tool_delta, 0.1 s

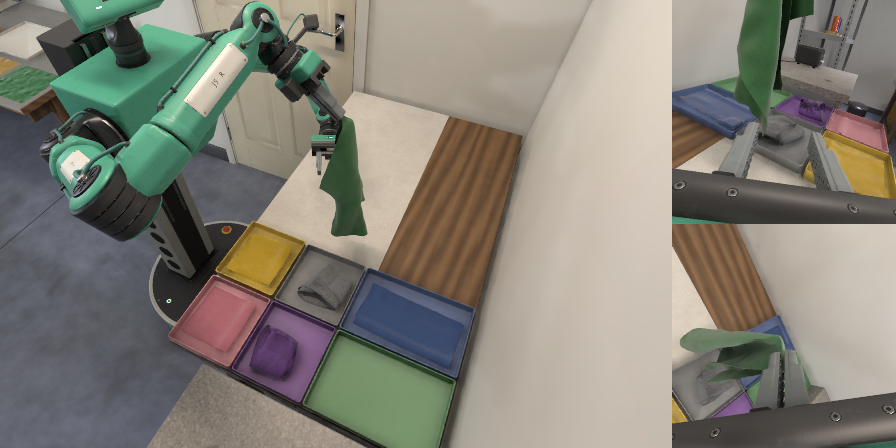R 2 484 657, 69 70 -18, 54 -67 -51, 3. L -17 817 837, 1 10 -99, -100 0 -1, 50. Base. Camera 1013, 0 79 61, 100 0 0

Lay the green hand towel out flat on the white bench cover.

R500501502496489511497 L500502501505500499500 B500500500
